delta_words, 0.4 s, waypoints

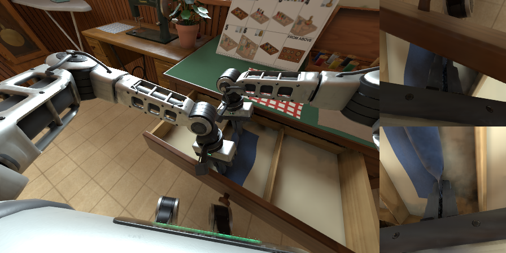R 195 408 298, 36 91 -22, -77 42 48, 2. L 102 407 147, 36 91 -22, -77 42 48, 3. Base. Head 8 52. Camera 1100, 0 79 62, 100 0 0

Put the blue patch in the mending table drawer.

R up 1 tipnear 1 open 14 L right 0 open 14 B500500500 E499500
